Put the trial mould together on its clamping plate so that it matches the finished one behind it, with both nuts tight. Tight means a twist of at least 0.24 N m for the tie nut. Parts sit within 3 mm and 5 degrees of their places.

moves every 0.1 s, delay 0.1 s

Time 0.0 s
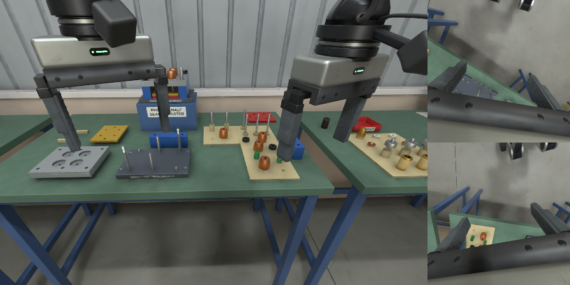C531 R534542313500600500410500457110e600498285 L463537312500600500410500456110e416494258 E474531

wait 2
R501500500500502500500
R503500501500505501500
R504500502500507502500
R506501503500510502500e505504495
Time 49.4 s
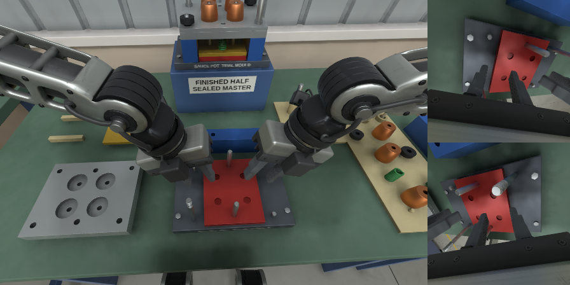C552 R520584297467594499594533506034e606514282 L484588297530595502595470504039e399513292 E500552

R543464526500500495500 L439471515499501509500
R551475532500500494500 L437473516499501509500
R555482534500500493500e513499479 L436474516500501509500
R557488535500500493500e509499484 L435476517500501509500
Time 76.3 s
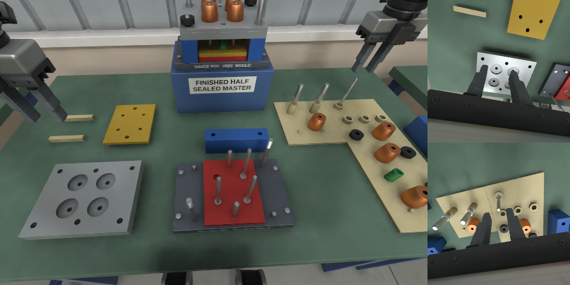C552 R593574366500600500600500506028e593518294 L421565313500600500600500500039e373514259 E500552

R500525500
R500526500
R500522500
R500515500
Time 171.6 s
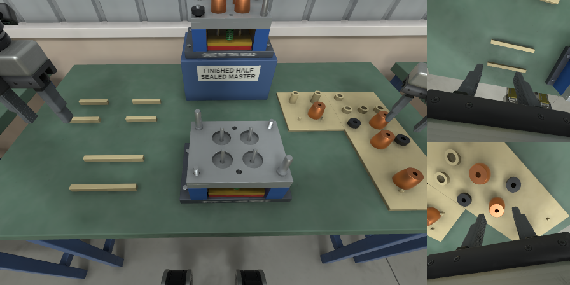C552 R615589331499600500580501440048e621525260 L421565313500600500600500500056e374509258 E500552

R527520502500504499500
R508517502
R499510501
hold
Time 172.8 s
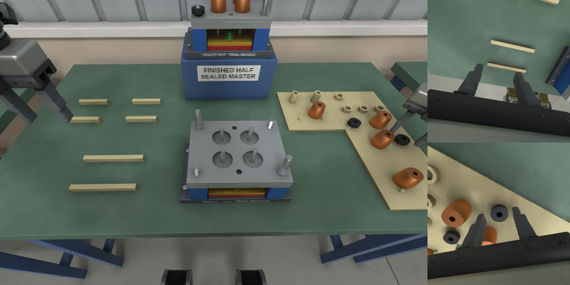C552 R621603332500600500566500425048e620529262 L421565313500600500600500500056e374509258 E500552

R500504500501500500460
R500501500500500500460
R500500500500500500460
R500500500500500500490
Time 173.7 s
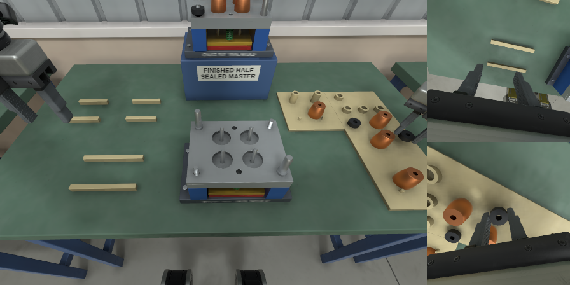C552 R620596331500600500566500425031e621527260 L421565313500600500600500500056e374509258 E500552

R457458489500497500500
R446467485499496500500e501490495
R441475484499495500500e499490501
R438479483499495501500e497491506
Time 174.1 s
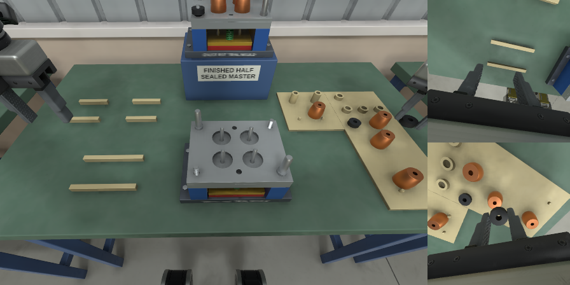C552 R601580326501600501570500428031e622523257 L421566313500600500600500500056e374509258 E500552

R436483482499495501500e495490511
R436486482499495501500
R436488483500496501500
R435490482500496501500
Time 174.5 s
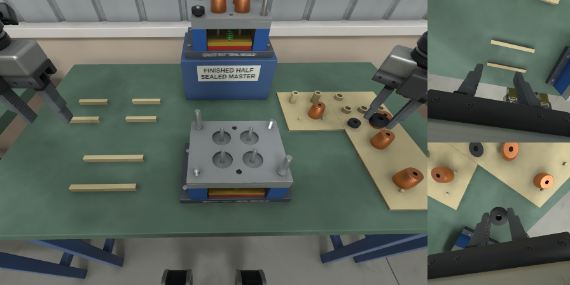C552 R574573318500600500575500433031e619518264 L421565313500600500600500500056e374509258 E500552

R434491482499495501500
R434493482499495500500e473482537
R434494482499495500500e466480539
R434495482500495501500
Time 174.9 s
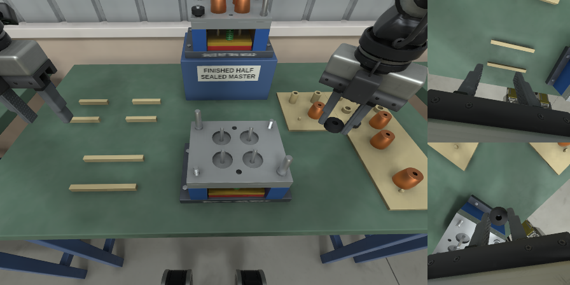C552 R545569311501600500579499439031e607511280 L421565313500600500600500500056e374509258 E500552

R434497482500495501500
R434498481499495501500
R434500482499495501500
R434503482499495501500e439489527
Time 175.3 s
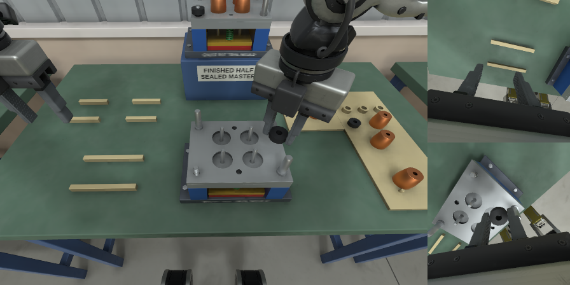C552 R517567303501600500584499445031e585505295 L421565313500600500600500500056e374509258 E500552

R437506483500495501500e438492521
R443508484500496501500
R459511488
R476513493500499501500
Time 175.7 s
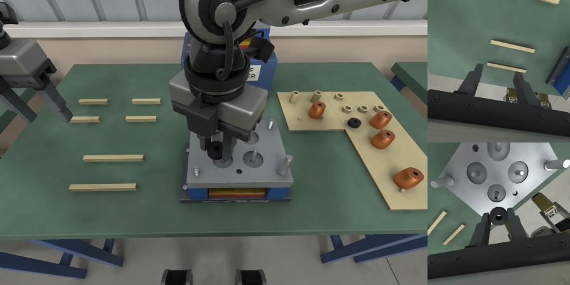C552 R492570296501600500587500451031e561504302 L421565313500600500600500500056e374509258 E500552

R489511497500499501500
R497507499
hold
R500501500
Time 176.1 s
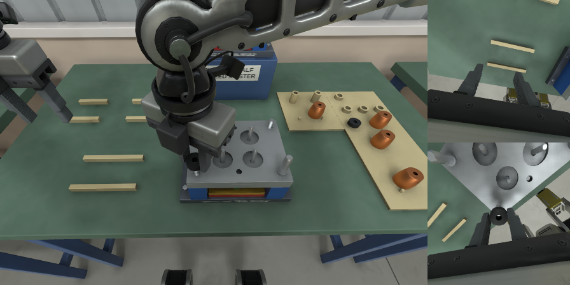C552 R488574295500600500587500451031e559505303 L421565313500600500600500500056e374509258 E500552

hold
hold
R500501500
R500503501
R500503501
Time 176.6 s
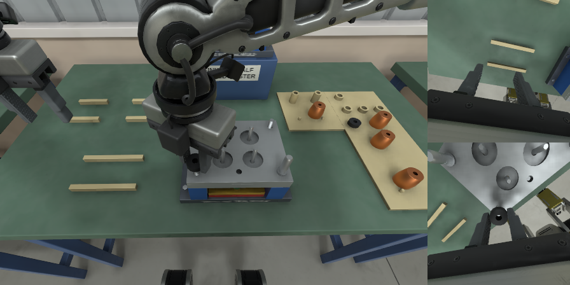C552 R488575295500600500587500451031e559506303 L421565313500600500600500500056e374509258 E500552

R499503500
R500503500
R500503500
R500504500
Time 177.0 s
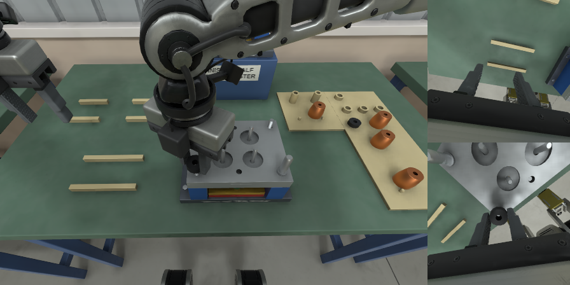C552 R488576295500600500587500451031e558506304 L421565313500600500600500500056e374509258 E500552

R500506500
R500506500
R500506500
R500505500
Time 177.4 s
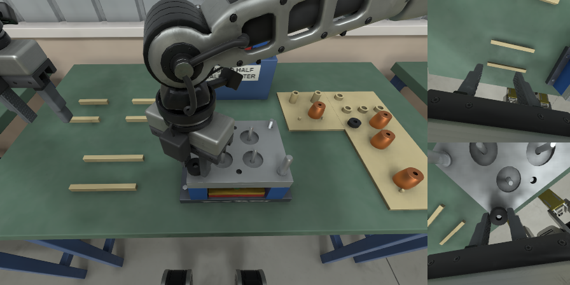C552 R488579295500600500587500451031e558508304 L421565313500600500600500500056e374509258 E500552

R500504500
R500502500
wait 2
R500502500500500500513
hold
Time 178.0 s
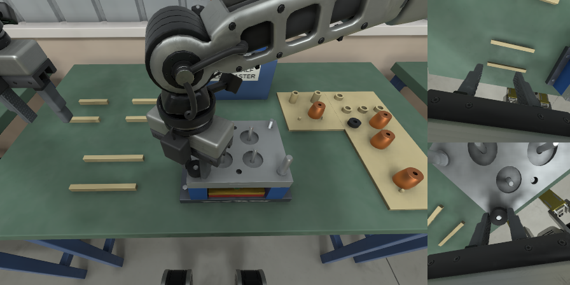C552 R488580295500600500587500452030e558508304 L421565313500600500600500500056e374509258 E500552

R500501500
hold
R500493500
R500482500
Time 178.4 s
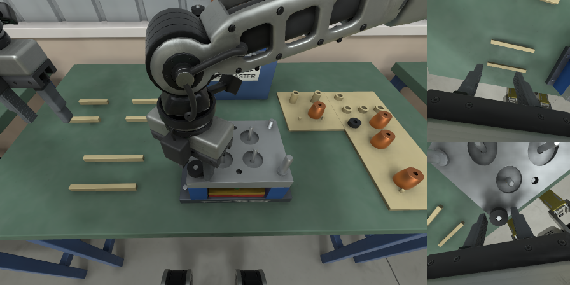C552 R488580295500600500587500452043e558508304 L421565313500600500600500500056e374509258 E500552

R512478506500500500505
R533482516
R549489524
R556496527
